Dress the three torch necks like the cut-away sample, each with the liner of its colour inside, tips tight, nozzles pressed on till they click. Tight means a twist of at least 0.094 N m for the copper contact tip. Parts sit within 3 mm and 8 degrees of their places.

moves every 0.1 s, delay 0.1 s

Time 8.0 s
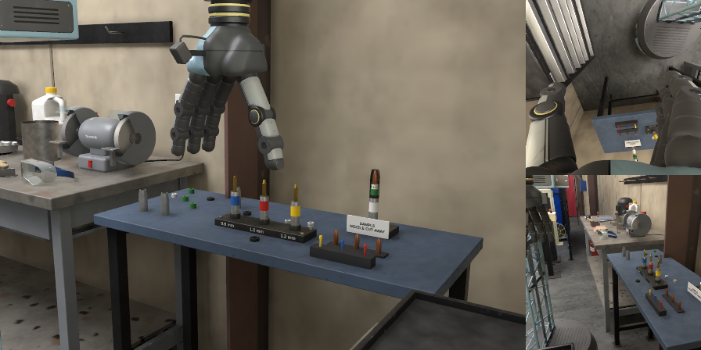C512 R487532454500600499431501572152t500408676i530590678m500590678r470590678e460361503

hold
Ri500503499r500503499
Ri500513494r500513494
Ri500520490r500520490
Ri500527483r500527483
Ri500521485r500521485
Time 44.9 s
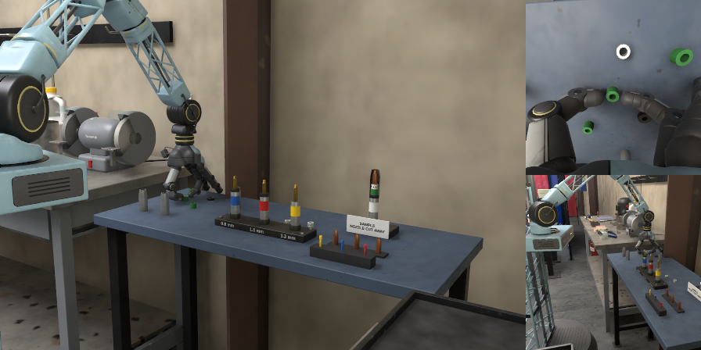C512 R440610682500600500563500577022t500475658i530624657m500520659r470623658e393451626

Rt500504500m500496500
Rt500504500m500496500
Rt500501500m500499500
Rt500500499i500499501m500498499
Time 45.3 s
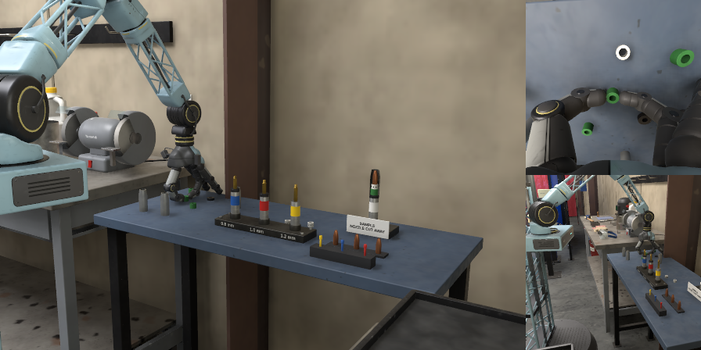C512 R440610682500600500563500577017t500478658i530625657m500518660r470623659e393451626

Rt500502498i500493506m500495497r500498501
Rt500503497m500492496r500494505
R500496499t500503498i500492506m500493497r500492507
R500489499t500504499i500492506m500493498r500493505
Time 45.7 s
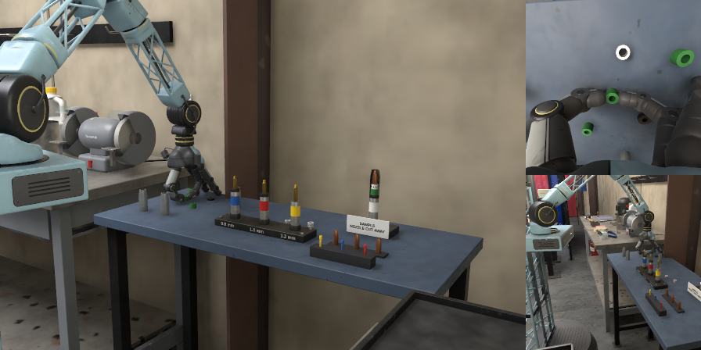C512 R440609682500600500563500577015t500478657i530618663m500516659r470616665e393451626

R500481495500500499500i500492506r500494504
R499475489t500505499i500492505r500495504
R497473479i500492505m500492497r500493504
R496475469501500500500t500505498i500492505e493471475
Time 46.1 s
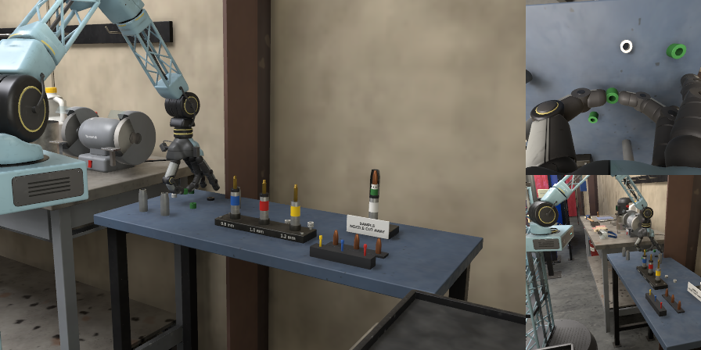C512 R439601678501600500563499577015t500478657i530608669m500516660r470608670e391443620

R497479463501500499500i500492505m500492496
R498484462501499499500i500492504r500495503
R502485463
R508485463501500500500i500495502r500495502
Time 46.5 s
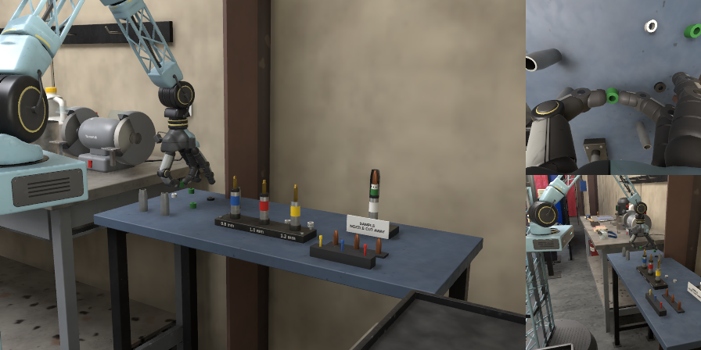C512 R438593663502600502562497578014t500478657i530598675m500516660r470601674e390433610

R516483462501500499500
R522481462501500499500
R529480462501500499500i500498501r500497501
R534478463502499498500
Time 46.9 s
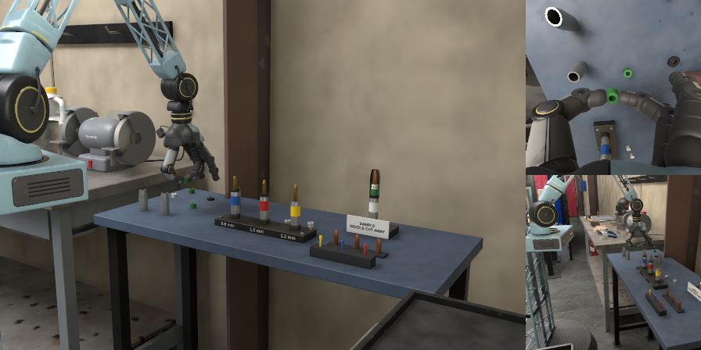C512 R447586648504600505563494578014t500478657i530596676m500516660r470597675e394424598

R538477463502499498500
R540477464502500498500e512486472
R542478466
R542478466501500498500
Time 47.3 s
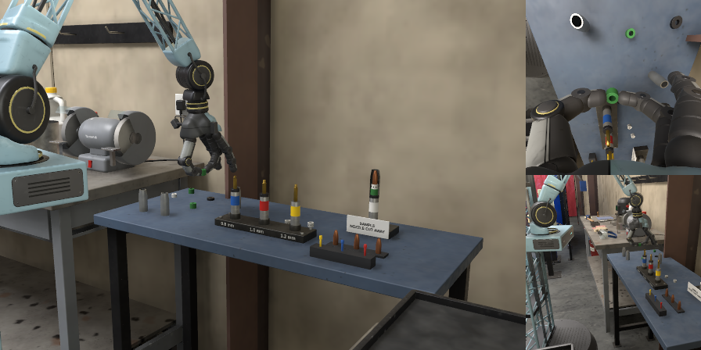C512 R462577633506599508562490578014t500478657i530595676m500516660r470595676e400418586

R543477467502499498500
R543477466502499498500
R544478467502500498500
R543481467
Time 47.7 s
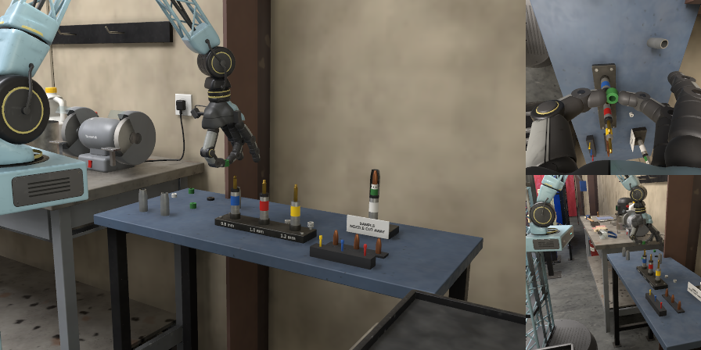C512 R480568620509599511561486578014t500479657i530595676m500516660r470595676e406414575

R540485469501500499500
R536490472501499499500
R531496476
R525503480501500499500e514504497
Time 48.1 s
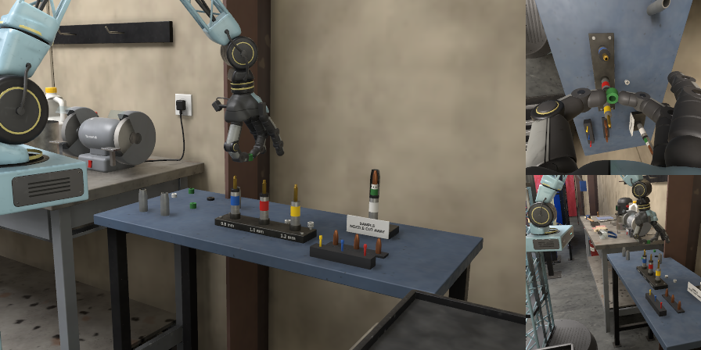C512 R496564608509599513560484579014t500479657i530595676m500516660r470595676e412414569

R520510485
R515517489
R510521492500500499500
R505520496
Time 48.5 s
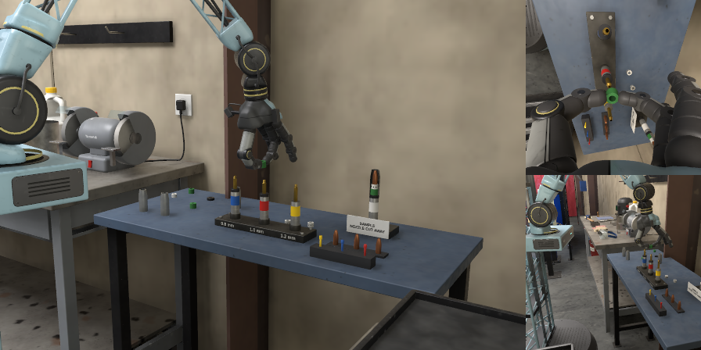C512 R502570604511599513560483578014t500479657i530595676m500516660r470595676e419417570

R501514498
hold
hold
hold
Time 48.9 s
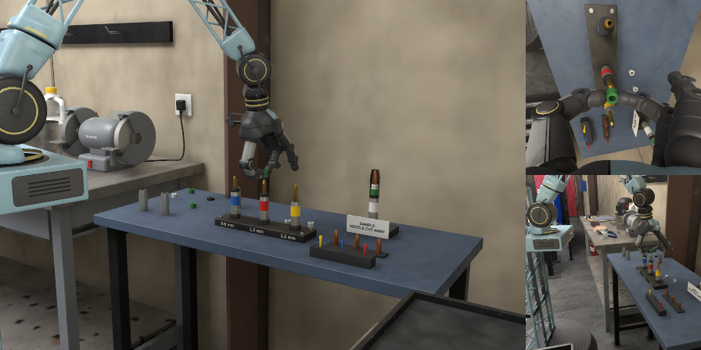C512 R502573603511599513560483578014t500479657i530595676m500516660r470595676e421419570

hold
hold
R500502500502500499500
R499505500503500498500
R500506500
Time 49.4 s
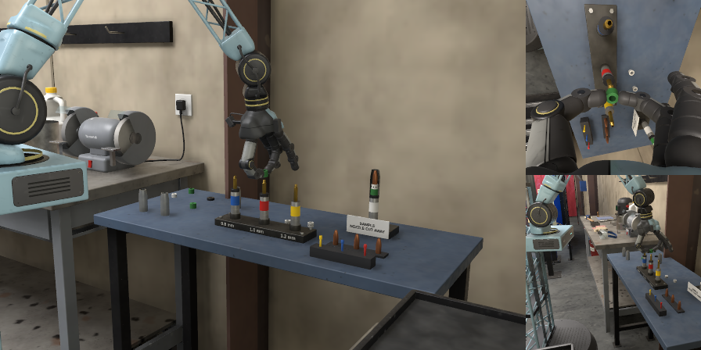C512 R501573603512598515560481578014t500479657i530595676m500516660r470595676e422419569

R499505501
R500504501
R500504499
R500504498
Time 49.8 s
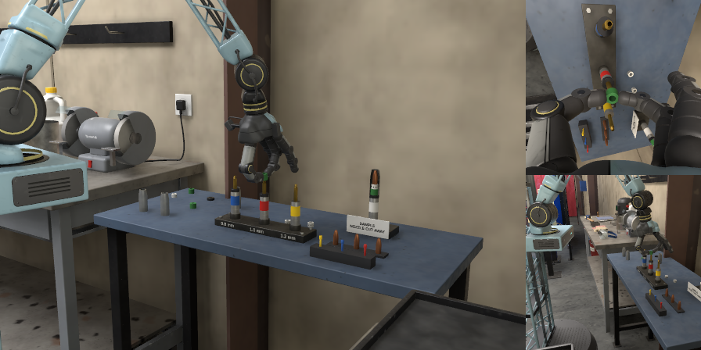C512 R501575604513598516559480578014t500479657i530595676m500516660r470595676e423419569

R499504499
R499504500499500501500
R499503500
R500502500498500502500
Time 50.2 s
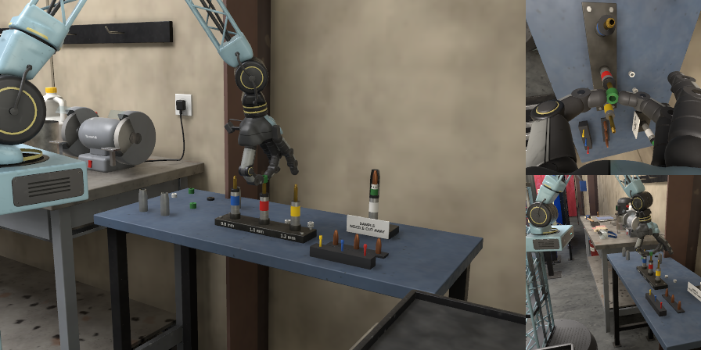C512 R501577603512598515560481578014t500479657i530595676m500516660r470595676e424420570

R501501500498500502500
R501501501497500502500
R501501502496500503500
R501502502495500504500
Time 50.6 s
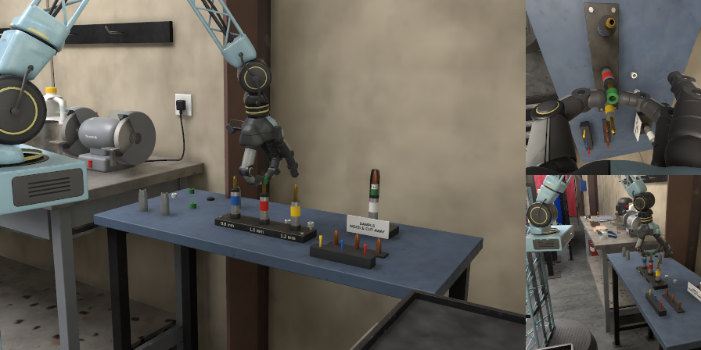C512 R502578604509599512560485579014t500479657i530595676m500516660r470595676e424422573

R501504501493500505500
R501504501494500505500
R500503500495500504500
R500504500
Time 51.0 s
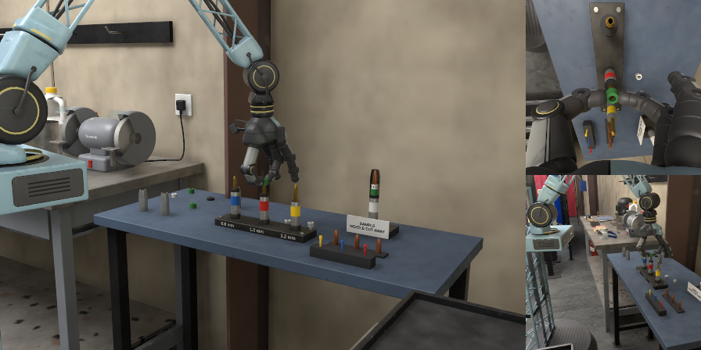C512 R502579604503600504561495579014t500479657i530595676m500516660r470595676e425425579

R500505500
R500506500
R500506500
R500506500
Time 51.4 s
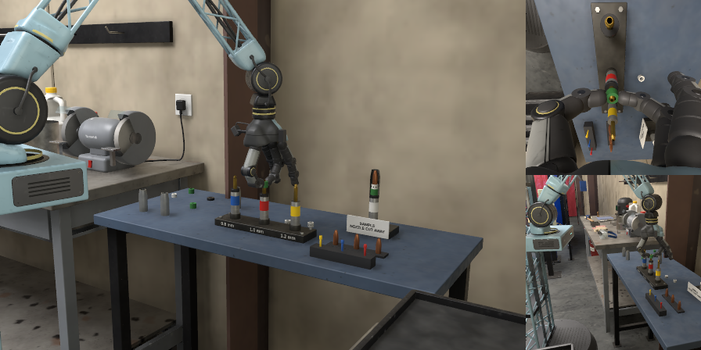C512 R502581604502600503561497579014t500479657i530594676m500516660r470595676e426426581

R500506500t500503499m500493497
R500506500t500501500m500498499
R500506500t500499500m500501500
hold
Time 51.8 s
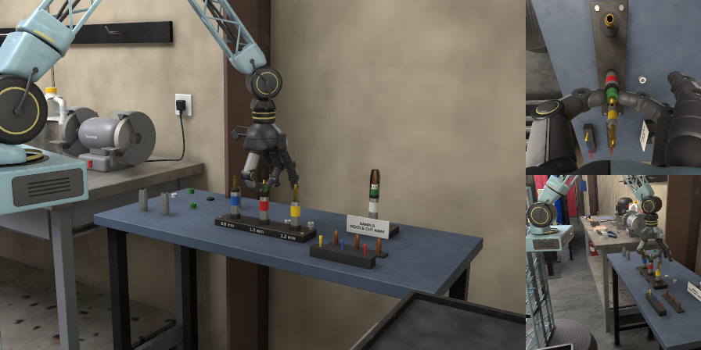C512 R502584604502600503561497579016t500478658i530595676m500517660r470595676e428428581

Rt500499500
Rt500499500m500501500
Rt500497500m500503500
R500500500t500493499i500510495m500509499r500510495
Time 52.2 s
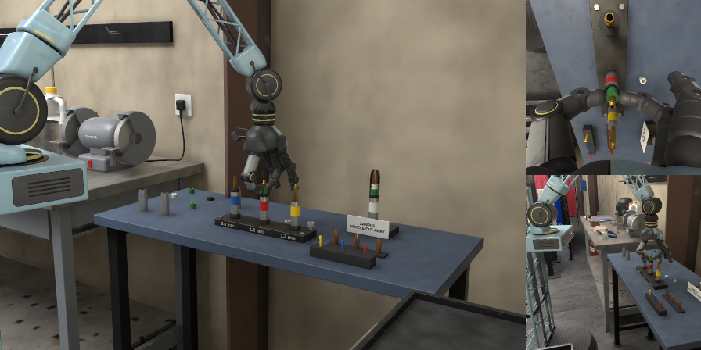C512 R502584604502600503561497579018t500477658i530594676m500518660r470595676e428428581

Rt500494500i500517491m500507500r500519489
Rt500497500i500517490r500520488
R500499500t500501500i500516489m500501500r500517488
R500493500t500499500i500514490m500502500r500511492
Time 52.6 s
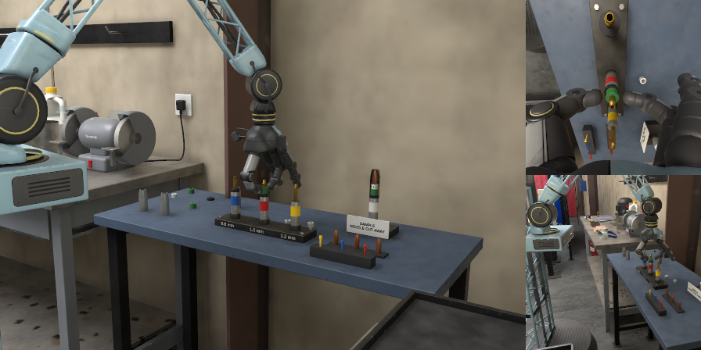C512 R502584604502600503561497579031t500471657i530611667m500525660r470614665e428428581

R499485501i500510492r500507494
R498479504i500506495r500504497
R495477508r500502498
R492480515r500501499e482493504
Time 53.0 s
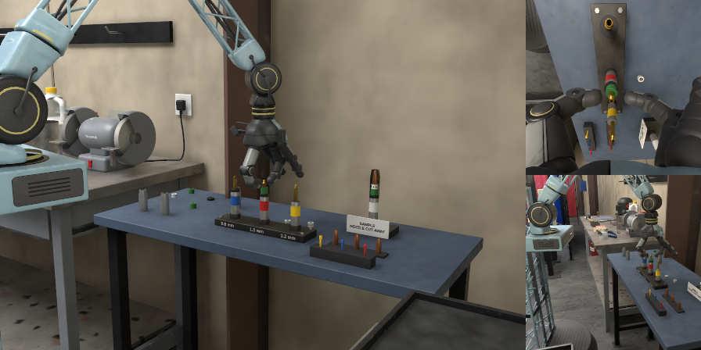C512 R501578605502600503561497579033t500471657i530624658m500527660r470624657e424424580

R489483522
R484489530r500504496
R482493535499500500500r500505496
R478499541
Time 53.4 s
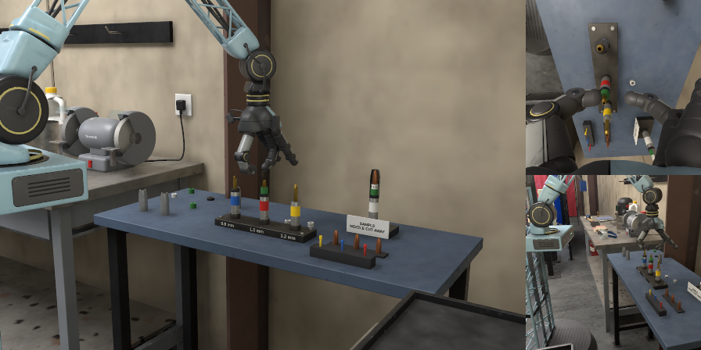C512 R495572616502600502561497579033t500471657i530625657m500527660r470623659e416423583

R476503544500497500500r500502498
R478506542502484499500
R481506536503471499500
R485506529504463498500
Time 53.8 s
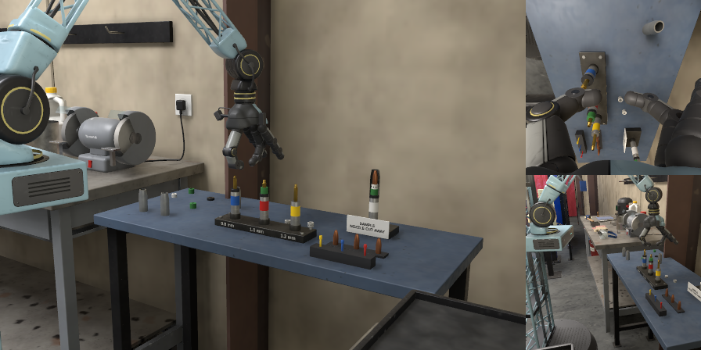C512 R486573633502600504544495590033t500471657i530625657m500527660r470624657e414424588

R487505525504461497500
R487505523504460497500
R488504522504461496500e510500492
R489505521504461496500e510501492
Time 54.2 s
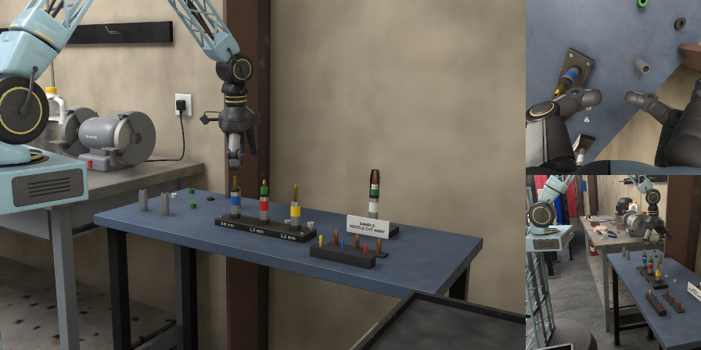C512 R482575642503600509497491600033t500471657i530625657m500527660r470624657e418424584

R489504520504461495500e512501491
R489504520504461495500e513501491
R489504520504462494500
R488505522504462493500
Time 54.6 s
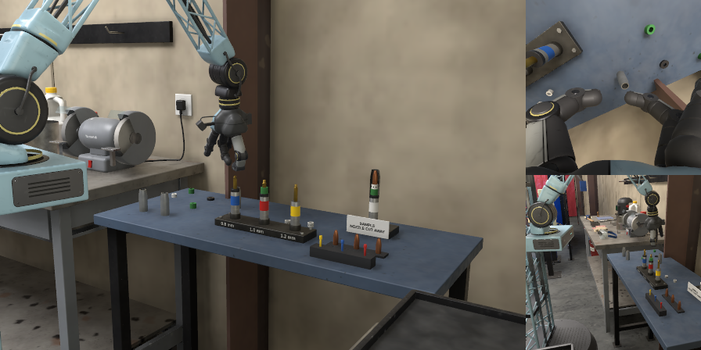C512 R477577650503599515444489582033t500471657i530625657m500527660r470624657e422425582

R487505523504462492500
R486506526504462492500
R484507530504464492500
R481511536503475495500
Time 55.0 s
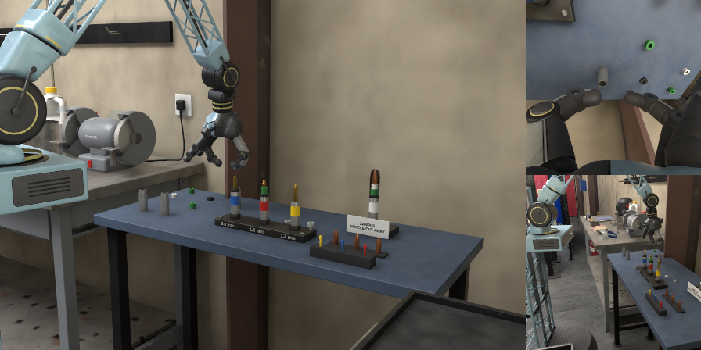C512 R472579660503598522409494541033t500471657i530625657m500527660r470624657e428427581

R478515540502488497500
R478519541501496499500
R481521537
R485523529
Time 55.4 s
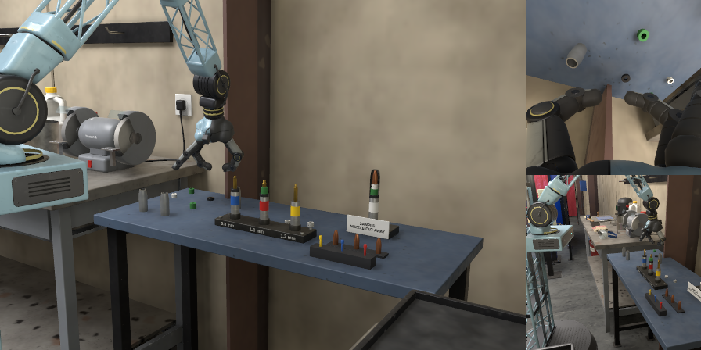C512 R464586676503597524403497524033t500471657i530625657m500527660r470624657e428434592

R488524522
R491527516e498518524
R494528510e500518521
R498525505e503515515
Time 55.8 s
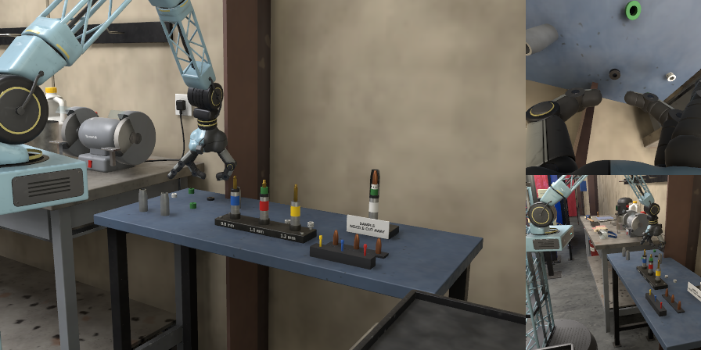C512 R459598685503597524403497525033t500471657i530625657m500527660r470624657e427441602

R499518501e505511509
R500510499e503506504
Re501502501
hold
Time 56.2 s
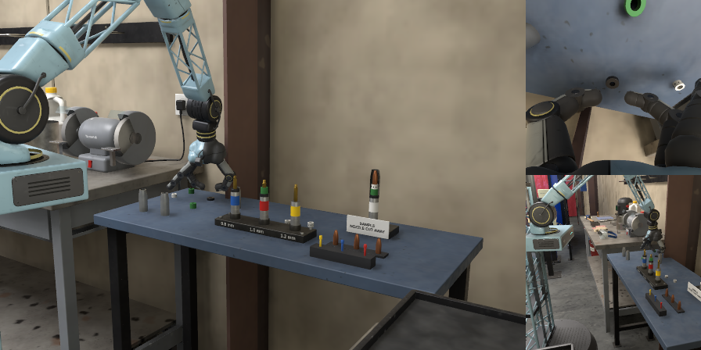C512 R459603685503597524403497525033t500471657i530625657m500527660r470624657e428445604

hold
hold
R500506501
R500513501t500502501m500498500
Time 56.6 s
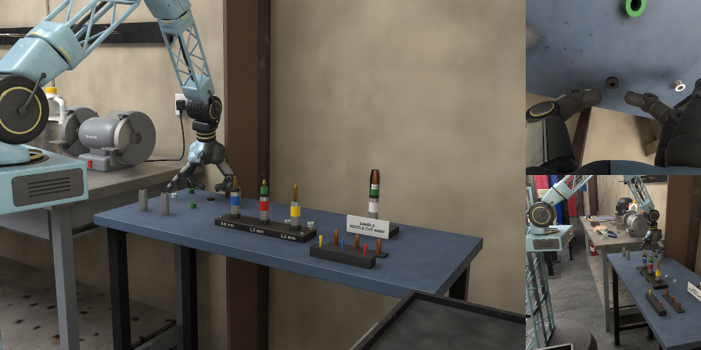C512 R459603685503597524403497525033t500471657i530625657m500527660r470624657e428445604

R500516501t500501500m500498499
R500514500500501500500t500503499i500495504m500495498r500495504
R500509500t500502500i500500499m500498500r500500499
R500506500t500504500i500501499m500496501r500501499
